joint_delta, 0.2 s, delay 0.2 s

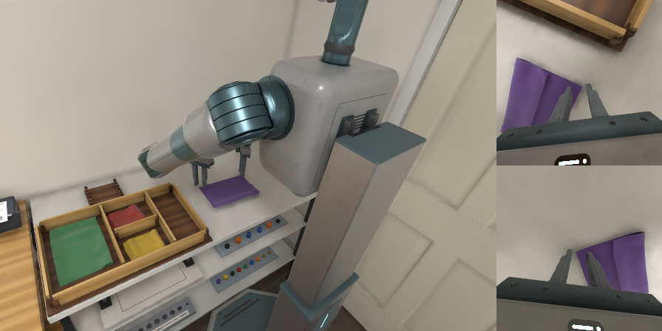R joints 58 34 -94 82 69 -66 -7, 571 -213 20, -7 4 -100, -86 51 8, 35. L joints 48 11 -73 69 53 -82 -6, 587 25 19, -7 -3 -100, 87 49 -8, 33. Torso joints 928. Base. Camera -319 550 855, 62 -56 -56, -60 -79 12

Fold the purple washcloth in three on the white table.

R488491500477498512488499 L491496499482494520490504
